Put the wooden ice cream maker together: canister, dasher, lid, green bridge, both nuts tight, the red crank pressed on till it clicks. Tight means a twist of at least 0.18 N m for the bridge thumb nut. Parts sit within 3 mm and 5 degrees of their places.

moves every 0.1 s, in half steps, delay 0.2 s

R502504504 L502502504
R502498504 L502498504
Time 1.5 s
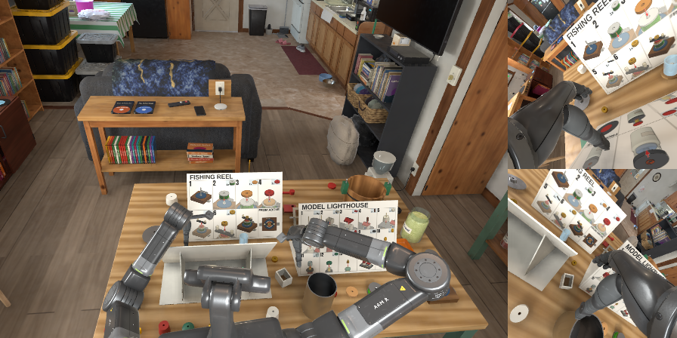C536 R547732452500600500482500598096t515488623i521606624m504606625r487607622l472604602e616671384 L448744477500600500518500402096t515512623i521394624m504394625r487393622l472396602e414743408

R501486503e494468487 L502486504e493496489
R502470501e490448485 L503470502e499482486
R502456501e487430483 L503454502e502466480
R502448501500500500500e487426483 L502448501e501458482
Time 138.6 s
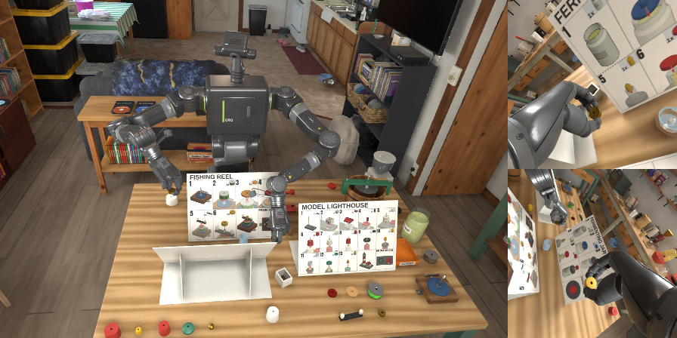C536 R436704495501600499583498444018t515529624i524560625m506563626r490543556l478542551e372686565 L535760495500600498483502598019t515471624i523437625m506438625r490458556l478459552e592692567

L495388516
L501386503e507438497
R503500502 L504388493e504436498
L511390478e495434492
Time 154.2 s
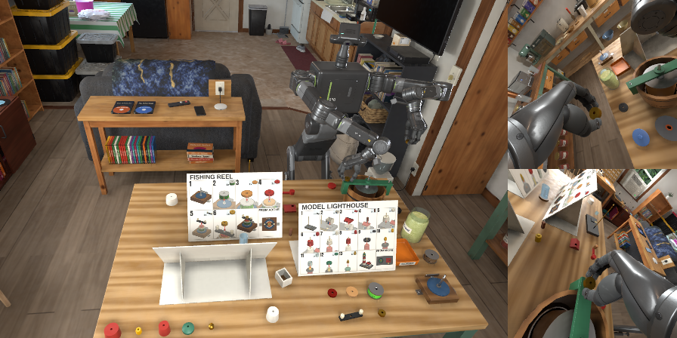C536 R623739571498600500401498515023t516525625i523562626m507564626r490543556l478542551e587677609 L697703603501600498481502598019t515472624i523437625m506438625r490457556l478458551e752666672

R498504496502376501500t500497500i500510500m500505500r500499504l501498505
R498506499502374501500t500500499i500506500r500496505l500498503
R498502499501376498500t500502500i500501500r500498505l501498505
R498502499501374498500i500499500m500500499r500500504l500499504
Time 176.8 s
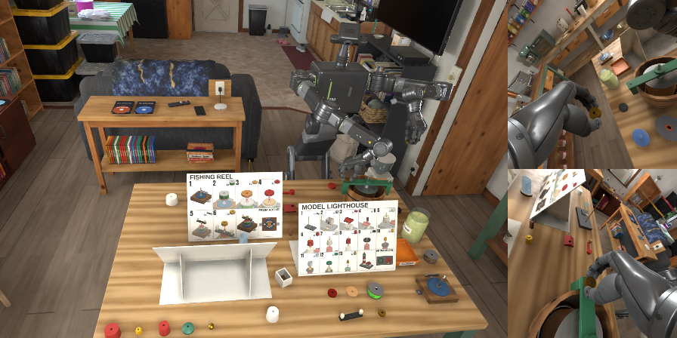C536 R624739571498600500407498538020t514530624i524563625m506567625r490543555l478542551e591677611 L697703603501600498481502598019t515471624i523437625m506438625r490457556l478458551e752666671

R500504500500428500500t500499500i500503500m500503500
R499504497500404500500t500497500i500504500m500504500
R499502497500388500500t500495499i500504500r500498504l500498503
R497504498502384501500t501495499i500504500m500501500l501497505e438452491
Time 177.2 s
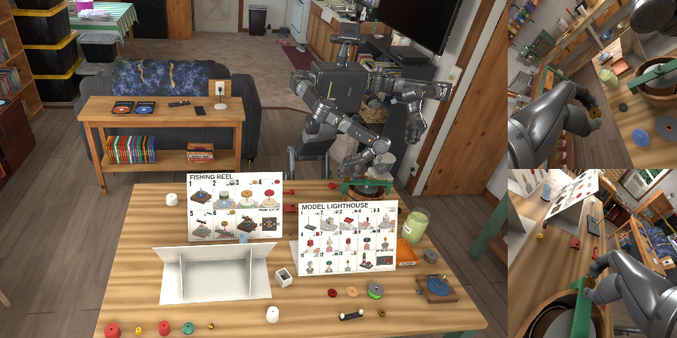C536 R623739571498600500401498515025t514527625i524565625m506569625r490543555l478542551e586675609 L697703603501600498481502598019t515471624i523437625m506438625r490457556l478458551e752666671

R498504499502384501500r500498507l500499503
R498504499502384501500t500499500m500499500r500500504l501499505
R498504499501384498500t500501500r500500502
R497502498501384498500r500500502l501499504
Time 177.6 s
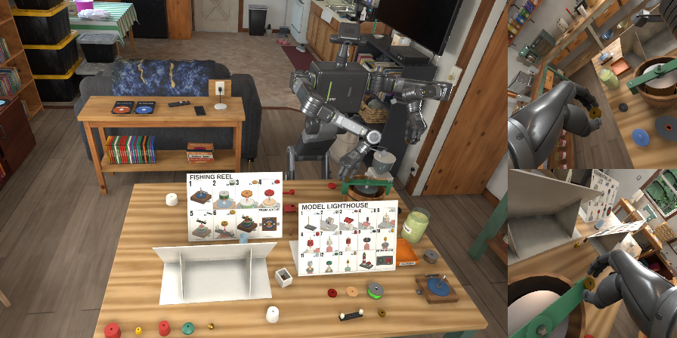C536 R623739571498600498418498443034t515522624i524570625m506571625r490541560l478540555e571668607 L697703603501600498481502598019t515471624i523437625m506438625r490457556l478458551e752666672

R497502498501384498500r500500502
R499502497500384500500r500500502e420478517
R498504496500384500500r500500502
R498504496501384498500e441476520
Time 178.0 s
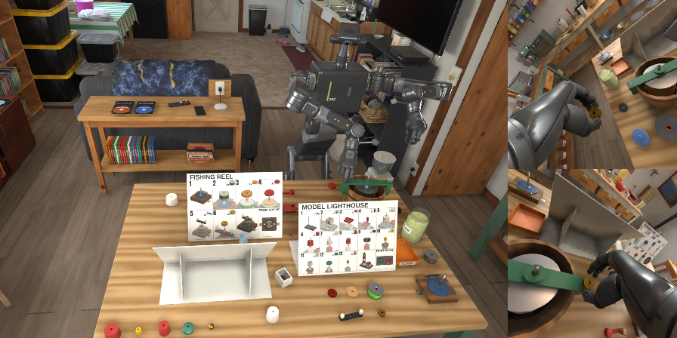C536 R623739571500600498480498402033t515523624i524571625m506571625r490541564l479539559e552664608 L697703603501600498481502598019t515471624i523437625m506438625r490457556l478458551e752666672

R498504496503396499500
R499502495503412499500
R498504492501426498500
R497502489501436498500
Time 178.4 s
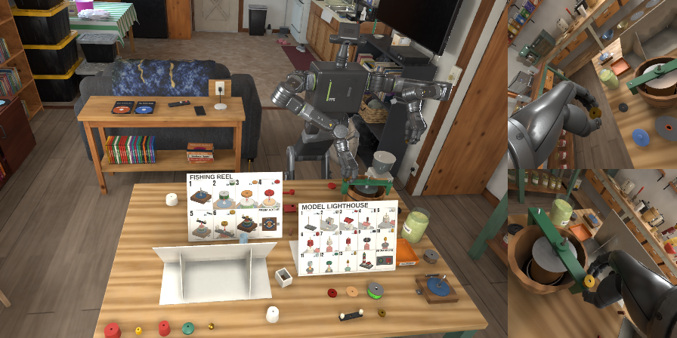C536 R623739571500600499553499415033t515523624i524571625m506571625r490541566l479539560e538660613 L697703603501600498481502598019t515471624i523437625m506438625r490457556l478458551e752666672

R497502489500442500500e498512499
R498502492500442500500e487550499
R496504495500438500500e486580501
R497502493501434498500e499584497
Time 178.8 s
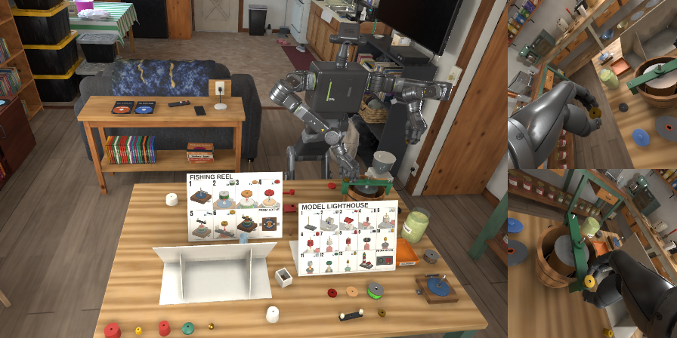C536 R623739571501600499584499446033t515523624i524571625m506571625r490541566l479539560e536659613 L698703603501600498481502598019t515471624i523437625m506438625r490457556l478458551e752666672

R497502493500422500500e523588493
R500504493500408500500e550576486 Lt503486496
R499502495500396500500
R500504493500388500500
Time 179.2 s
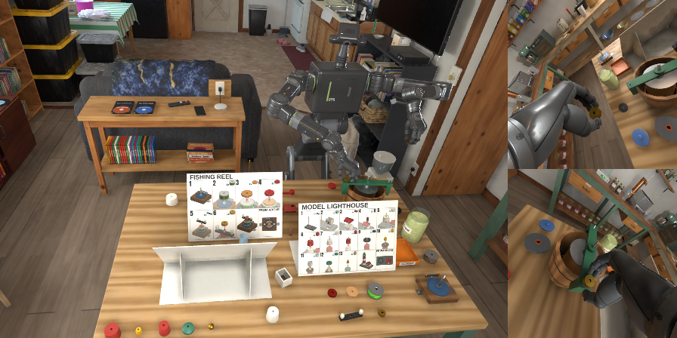C536 R623739571501600500599499486033t515523624i524571625m506571625r490541566l479539560e534678614 L697703603501600498481502598019t515471624i523437625m506438625r490457556l478458551e752666672

R500504493500384500500
R500504493499386502500e638484476
R501502491499396502500
R500500488499416502500
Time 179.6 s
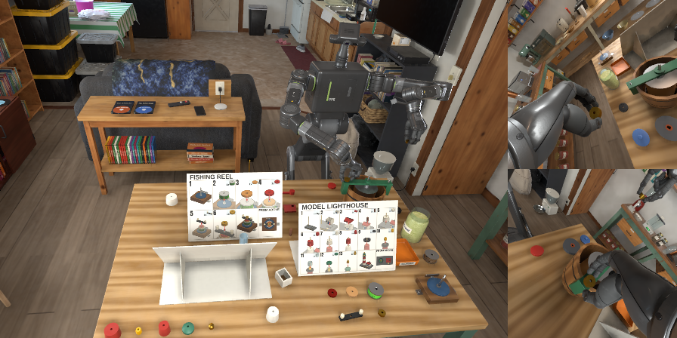C536 R623739571502600501584498554033t515523624i524571625m506571625r490541566l479539560e552686609 L697703603501600498481502598019t517471624i523437625m506438625r490457556l478458551e752666672

R500502488499442502500 Lt500486496
R497502489498470503500
hold
hold
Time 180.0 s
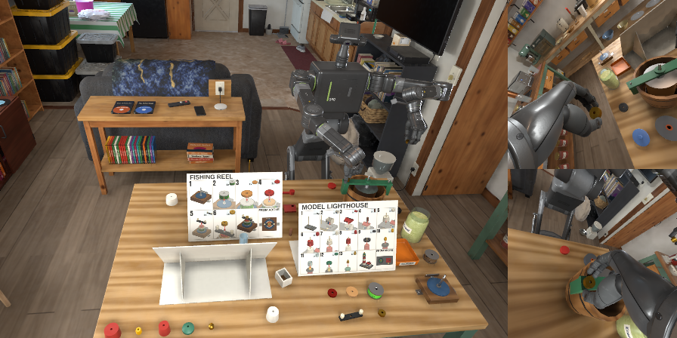C536 R623739571503600502542497591033t515523624i524571625m506571625r490541566l479539560e576683608 L698703603501600498481502598019t516471624i523437625m506438625r490457556l478458551e752666672

R500504488
hold
hold
Rm500498500
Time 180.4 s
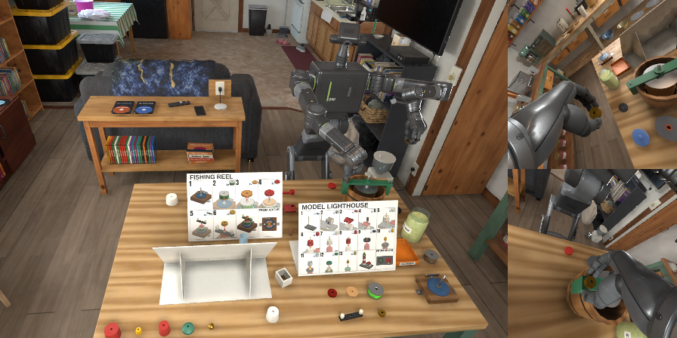C536 R623739571501600501538499592033t515523624i524571625m506571625r490541566l479539560e578683608 L697703603501600498481502598019t516471624i523437625m506438625r490457556l478458551e752666672

Rt500504500i500497500m500495500
R500506488500502500500
Ri500497500m500495500
R502506489500504500500t500503501i500497501m500501500
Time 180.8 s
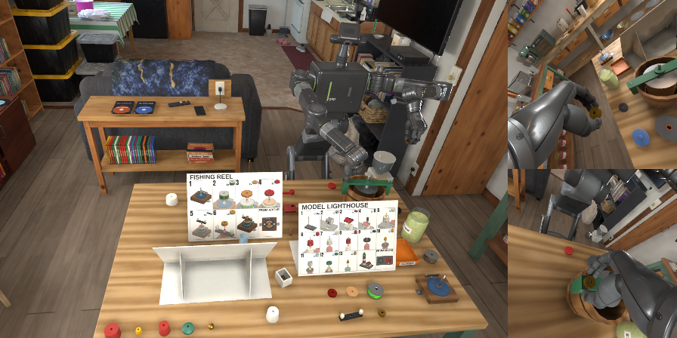C536 R623739571501600501538499592031t515524624i524570625m506569625r490541566l479539560e578683608 L698703603501600498481502598019t516471624i523437625m506438625r490457556l478458551e752666672

R502504489500506500500i500497501m500501500
R501504491500514500500t500504500i500496500
R500504493502528501500t500505500i500499500e447494496
R499504495502560501500t500505500
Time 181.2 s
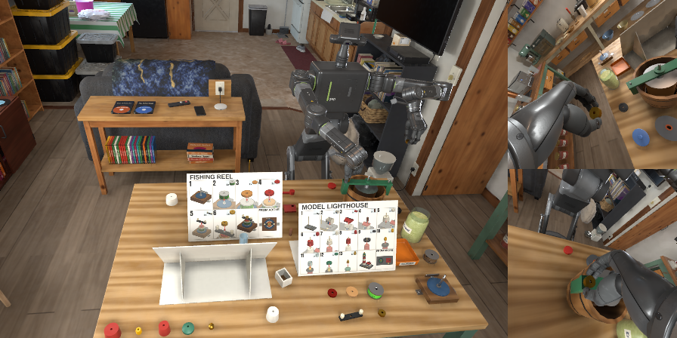C536 R623739571501600501540499591025t515528625i524567626m506568626r490541566l479539560e578683608 L697703603501600498481502598019t516471624i523437625m506438625r490457556l478458551e752666672

R499504495501590498500t500502499i499497499m500498499e361500502
R498504496499612497500t501506498i499494499m500496499r500500499l500500499
R497504498499620497500t502510497i499492498m500494498r500500497l501500497
R498502499499614497500t503511497i499492498e377480529
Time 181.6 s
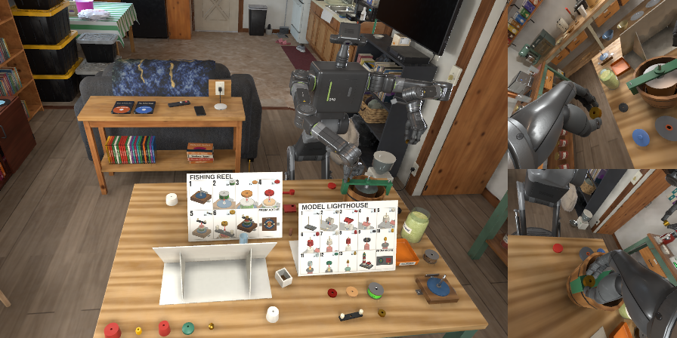C536 R623739570500600501569500572022t514530625i524566626m506568625r490541566l479539560e562683608 L698703603500600498481502598019t516471624i523437625m506438625r490457556l478458551e752666672

R499502497499606497500r500500497l501501497e409450522
R500502496499594497500r500500497l501500497
R500502496499584497500l500500498 Lt499486496
R499502495499576497500r500500497l500500498
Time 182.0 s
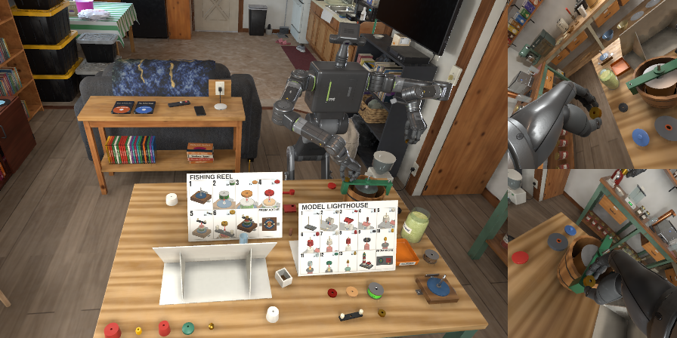C536 R623739571500600500600500507020t514531624i524565626m507566625r490541563l479539556e538681612 L697702603501600498481502598019t516471624i523437625m506438625r490457556l478458551e752666672

R499502495499572497500e495448501
R500502496501572498500r500501497l500501498e504470498
R500502496501572498500
R500502496501576498500
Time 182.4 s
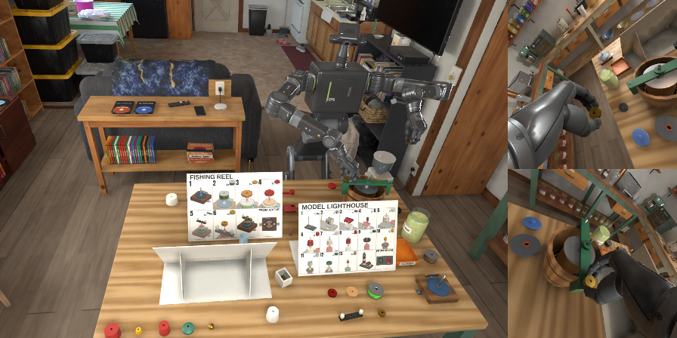C536 R623739571501600499590499456020t515531624i524564626m507566625r490541559l479539554e532673614 L697703603501600498481502598019t514471624i523437625m506437625r490457556l478458551e752666672

R499500495500586500500t503511497r500501498l500501499
R500502493500600500500
R500500493498614499500e583514471 Lt502487496m500507497
R500500493497622501500
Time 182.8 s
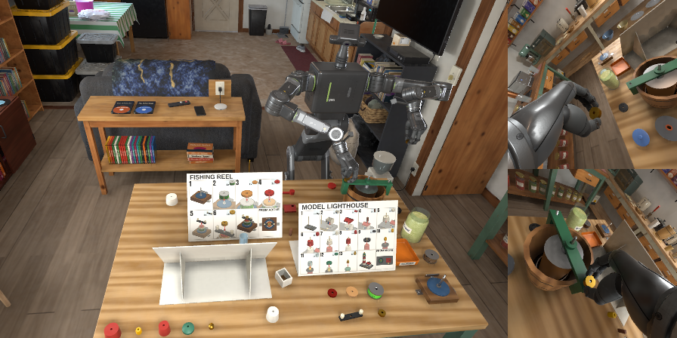C536 R623739572501600499558499419019t515531624i524564625m507566625r490542557l478540552e533672614 L697703603501600498481502598019t514471624i523437625m506437625r490457556l478458551e752666672

R500500493499626502500e622510469
R500502493499628502500
R500500493501628503500
R499500495502628501500e632510491
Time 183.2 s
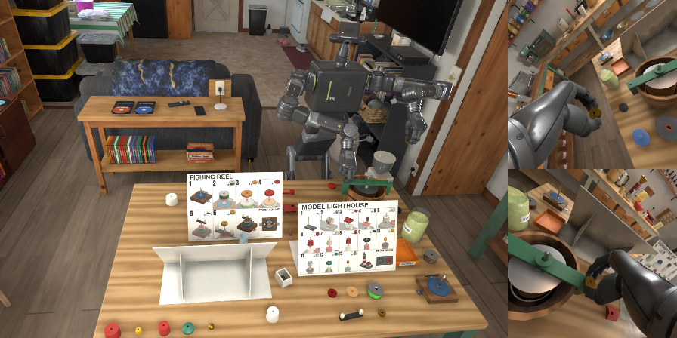C536 R623739571501600498486498401019t515530624i524563625m507565625r490542556l478541551e547676609 L697703603501600498481502598019t515471624i523437625m506438625r490457556l478458551e752665672

R498502496502628501500e633478496
R498502496501628503500t504513496i499497499m499498499r499501500l500501499e631462504
R498500496501628503500e623472514
R499500495502624501500
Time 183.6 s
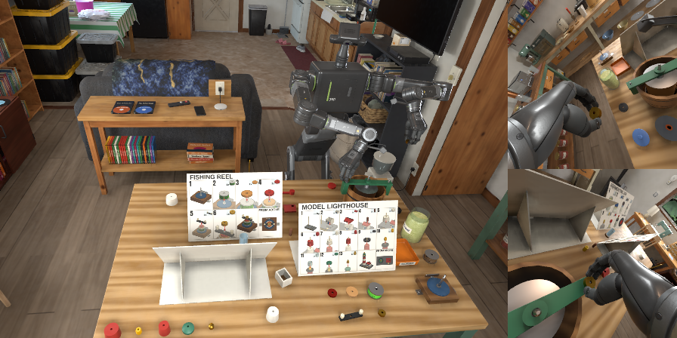C536 R624739571500600499418499443019t514529624i524562625m507565624r490542556l478541551e568678607 L697703603501600498481502598019t515471624i523437625m506438625r490457556l478458551e752666672

R498500496503606499500e588508521
R497502498503580499500e570506516
R498500499503546499500t502510498i499495499m500495499
hold
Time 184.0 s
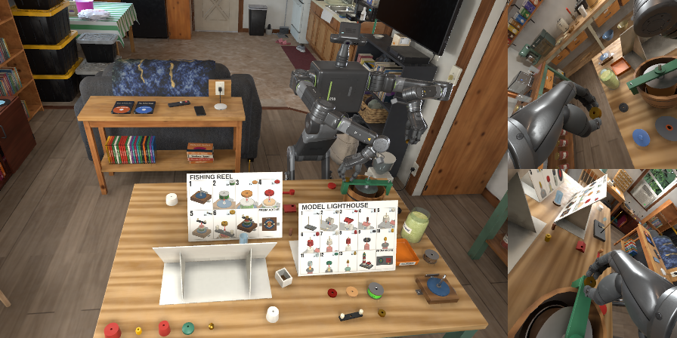C536 R624739571498600499402499518018t516531624i524563625m506566625r489543556l478542551e587677609 L698703603501600498481502598019t515471624i523437625m506438625r490457556l478458551e752665671

R498502499503506499500
hold
hold
Rt500508498i500497499m500498499
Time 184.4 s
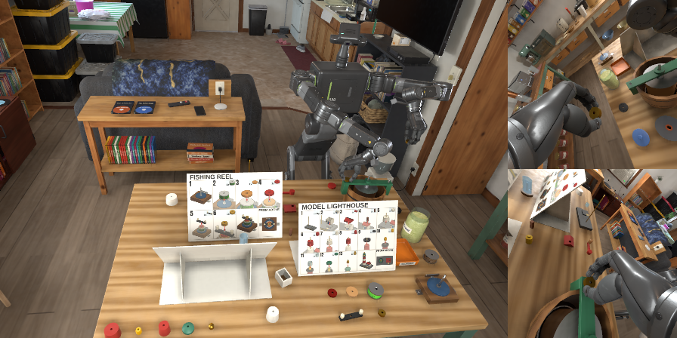C536 R624739571498600500407499537019t516531624i524563625m506565625r489543556l478542551e591678611 L697703603501600498481502598019t515471624i523437625m506438625r490457556l478458551e752666671

R499504497500494500500t500502500i500499500m500499500
R498504499502472501500t500499500i500501500m500501500
R499504497503446499500t500499500i500502500m500502500
R499504497501414498500t500498500i500502500m500503500
R499502497500392500500t499498500i500503500m500503500e443456486
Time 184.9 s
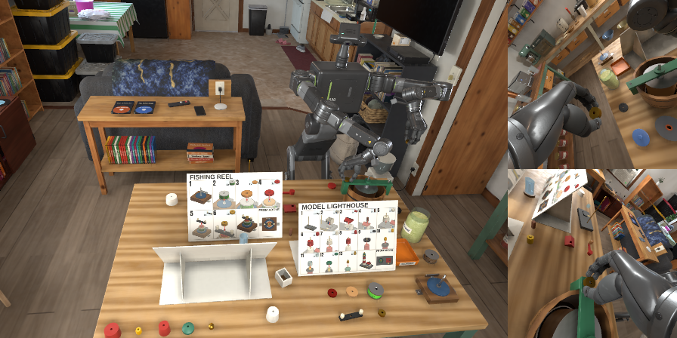C536 R623739571498600500405498532020t517529625i524563626m506566625r489543556l478542551e590677610 L697703603501600498481502598019t515472624i523437625m506438625r490457556l478458551e752666672

R498502499500378500500t499494500i500506500m500505500r500499502l500499501
R497504498502376501500m500503500r500500504l501497503
R498504499502374501500t499497500r500499504l500499504
R499504497500374500500m501500500r501497504l501499503
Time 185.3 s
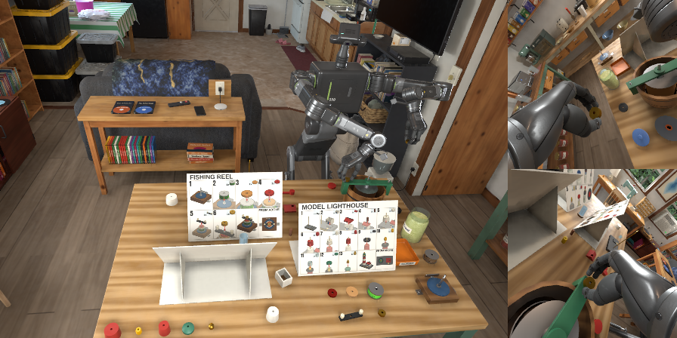C536 R624739571498600499405498468028t516526625i524567626m506570625r489543556l478542551e577671607 L697703603501600498481502598019t515472624i523437625m506438625r490457556l478458551e752666672

R499504497501374498500r501498504l501499505e414464507
R497504498501376498500r500498504
R497502498503374499500r500500502l500500504e414468518
R497504498500376500500r500500502l500500502
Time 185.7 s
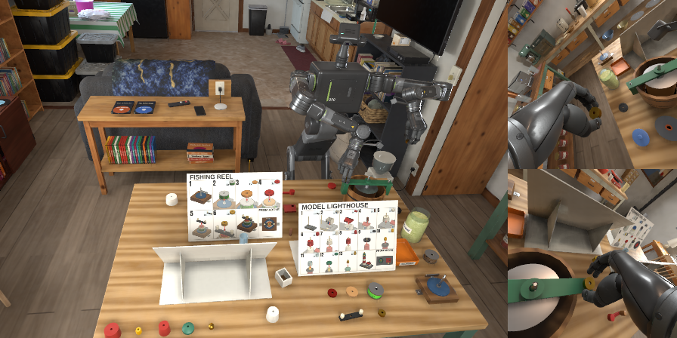C536 R623739571499600498460498408034t516523625i524571626m506571625r490540562l478539556e558665607 L697703603501600498481502598019t515472624i523437625m506438625r490457556l478458551e752666672

R498502496501386498500
R499504497501396498500e460478516
R499504495503410499500r500501501
R500502493501426498500
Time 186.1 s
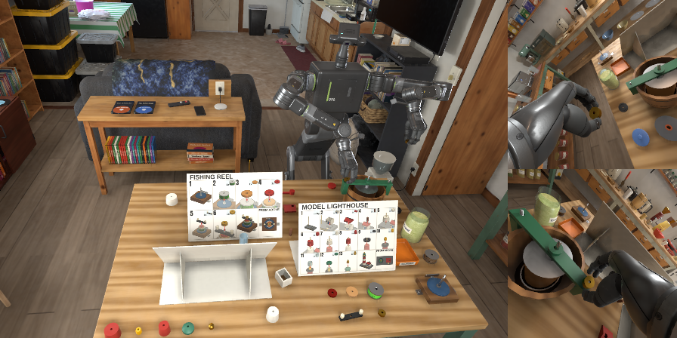C536 R623739571500600498538498408034t515523625i524571626m507571625r490540565l479539559e540662612 L697703603501600498481502598019t515471624i523437625m506438625r490457556l478458551e752666672

R497502489501440498500
R497502489500446500500e500504500
R496502491500446500500e492542498
R497504493502444501500e485570498
